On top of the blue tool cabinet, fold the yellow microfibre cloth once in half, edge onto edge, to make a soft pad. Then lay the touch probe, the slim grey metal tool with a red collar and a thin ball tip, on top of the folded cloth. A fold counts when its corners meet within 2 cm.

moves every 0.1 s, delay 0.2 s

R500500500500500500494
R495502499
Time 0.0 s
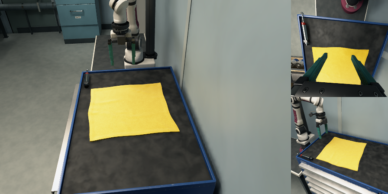C537 R472625480503600500599497512080

R487506496500499500481
R476510493
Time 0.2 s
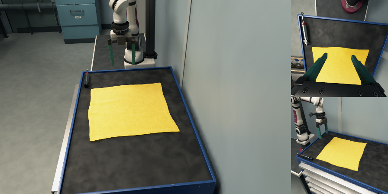C537 R471626479503600500599497512078

R465515490500499500484
R458518489500498500500
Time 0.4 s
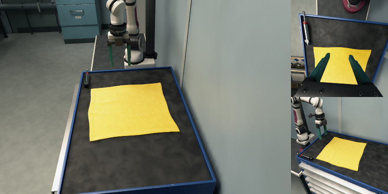C537 R466628478503600501599497512061

R455519488500498501485
R455519489
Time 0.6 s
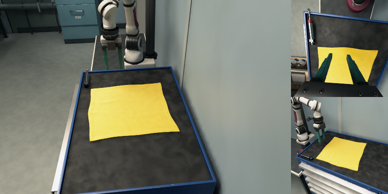C537 R457632475504600501599496514047

R457519490499499501497
R465522492499498501500
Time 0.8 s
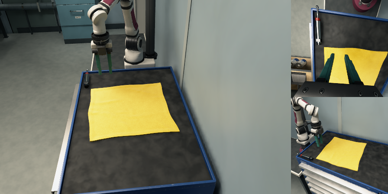C537 R450635473504600501599496515033

R476527495
R487527498
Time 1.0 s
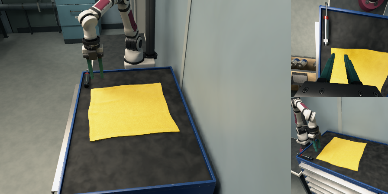C537 R440640471504600501599496516030

R494523499
R498515500
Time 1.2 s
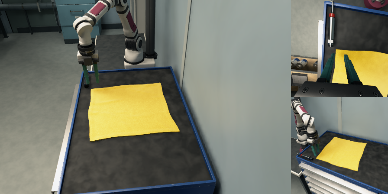C537 R437645470504600501599496517030

hold
hold
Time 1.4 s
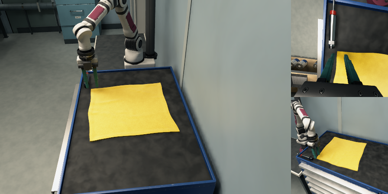C537 R436650470503600501599496516030

hold
hold
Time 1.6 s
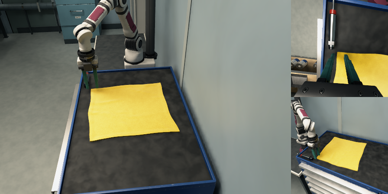C537 R436650470503600500599497517030

R501503500
R501507500
R501510500
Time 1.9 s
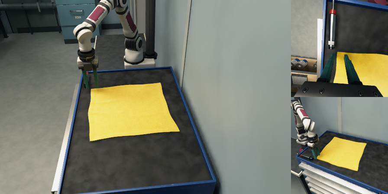C537 R436651470503600500599497516030

R501510500
R500508500
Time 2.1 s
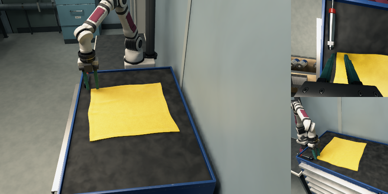C537 R436652470503600500599497516030

R500506500500500500494
R501504500
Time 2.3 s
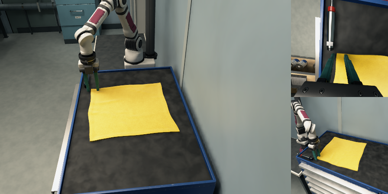C537 R436654470503600500599497517030

R501503501500500501491
R502502501
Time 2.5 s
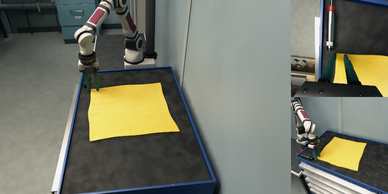C537 R437654470504600500599497517025

R502502501501500500492
R503502501501500500500
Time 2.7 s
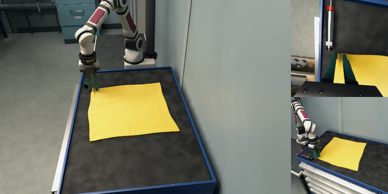C537 R437654470503600500599497517018

R502502501500500501497
R503502501
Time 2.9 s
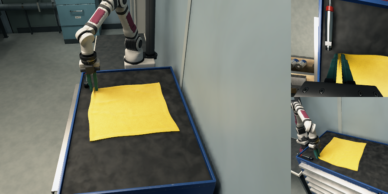C537 R438654470503600501599497517011

R503502501
R503502500500500500495
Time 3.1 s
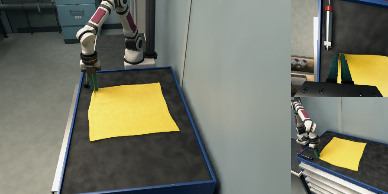C537 R438654471503600500599497517007

R503502500
hold
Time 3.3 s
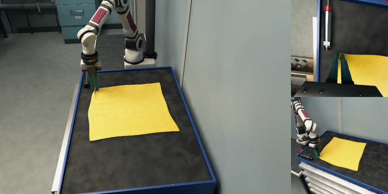C537 R439654471502600500599498517004

hold
R501501501
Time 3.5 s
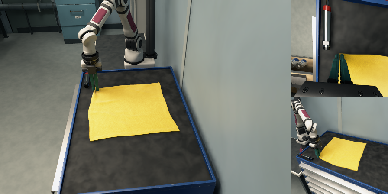C537 R439654471502600500599498517004

R506494500
R513485499
R521473499500500501500
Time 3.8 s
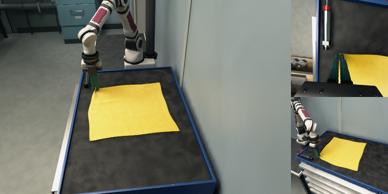C537 R440654471503600500599498517004

R527464499500500501500
R532460500500500501500
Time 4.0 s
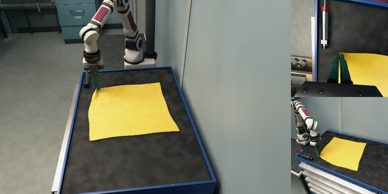C537 R443649471502600500599498517004

R535460502500500501500
R538463504501501501500
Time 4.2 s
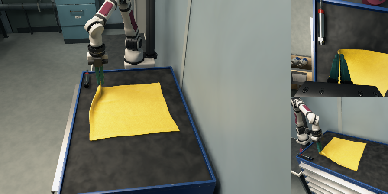C537 R448643470501600500599499517004

R540466505501501501500
R541469505500500501500
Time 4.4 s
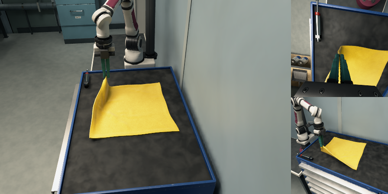C537 R457632471499600499599501516004

R539472505500500501500
R531478504
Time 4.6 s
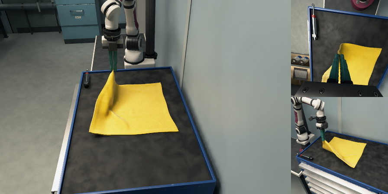C537 R464627472497600499599503516004

R522484503
R512492502
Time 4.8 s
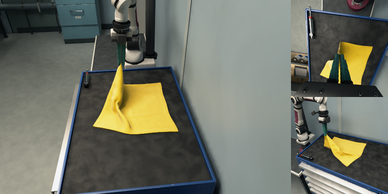C537 R474619474496600499599504516004

R504498501500500500500
R501500500
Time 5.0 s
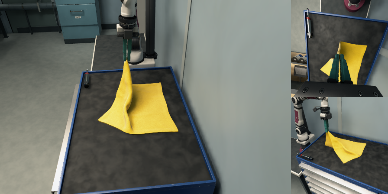C537 R478616474496600499599504516004

hold
hold
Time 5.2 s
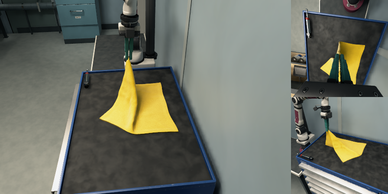C537 R478616474496600499599504516004

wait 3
R509505501
R519511503500500501500
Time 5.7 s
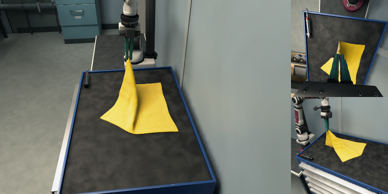C537 R479616474496600499599504516004

R529519506500500502500
R537524507
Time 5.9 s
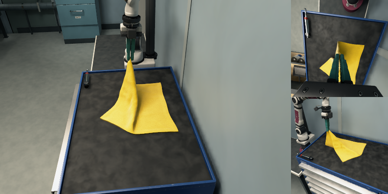C537 R483619475495600499599505516004

R540528508500500501500
R539531508500500502500
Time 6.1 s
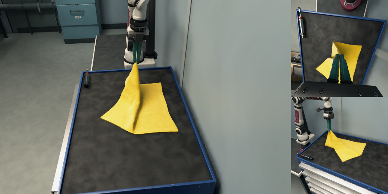C537 R490624476493600499598507516004

R533533508499500502500
R528534507499500501500
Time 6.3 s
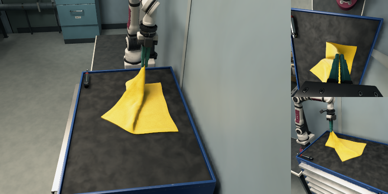C537 R497629478492600499598508516004

R521533505
R516532504500501500500
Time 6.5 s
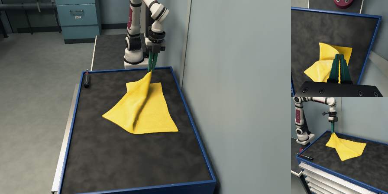C537 R505638480489599498598511516004

R510528504
R506523504
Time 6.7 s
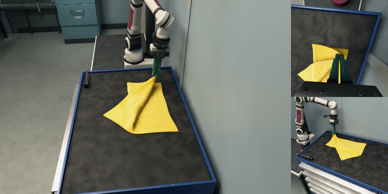C537 R508645481489599498598511515004

R503513502
hold
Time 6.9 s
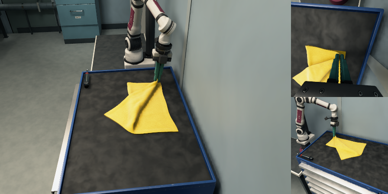C537 R510650482489599498598511515004

hold
hold
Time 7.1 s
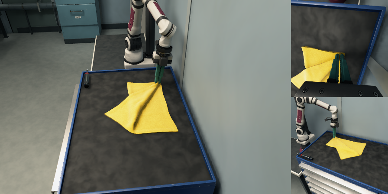C537 R510651482489599498598511515004

R500500500500500500522
hold
hold
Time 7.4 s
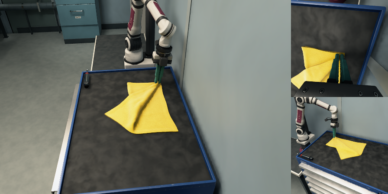C537 R510651482489599498598511515004

hold
hold
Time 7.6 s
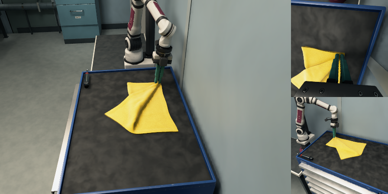C537 R510651482489599498598511515018

hold
R502500501501500499500
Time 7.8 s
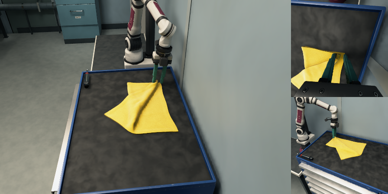C537 R510651482489599498598511515026

R507500501502500496500
R512499501503500493500
R514497502504499491500
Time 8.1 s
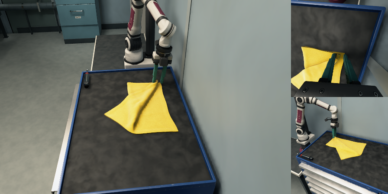C537 R510651482490599499598510515026

R511488502503500493500
R506473501501500496500
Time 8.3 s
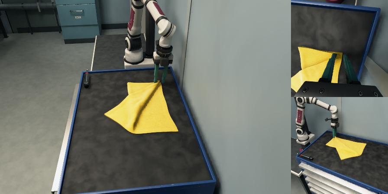C537 R513651482495600501599505515026

R498466496500502499500
R487469488499505500500
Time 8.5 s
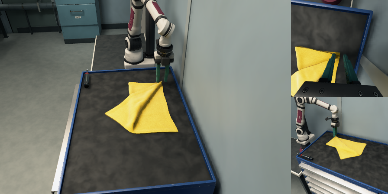C537 R516647483501600504599499516026

R476478479498509502505
R467490470497514503500
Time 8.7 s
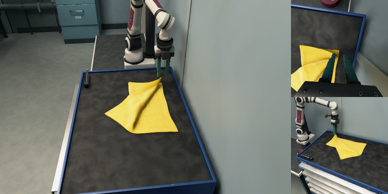C537 R514640481501600503599498514026

R461500465495516504503
R458503463495517505500
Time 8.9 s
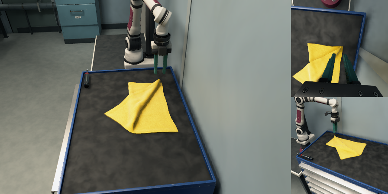C537 R511636478501600502600499509026

R458503463495517505500
R458504463494516504500
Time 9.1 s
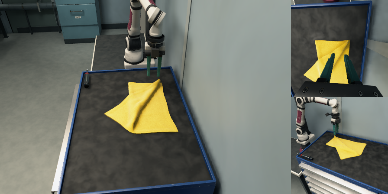C537 R500636469498600498600502494031

R458505462493516503500
R458505461493517501500
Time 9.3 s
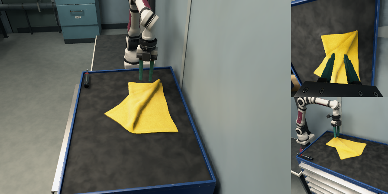C537 R492637461495600496598504481029

R458504462493516499500
R457504462493516499500
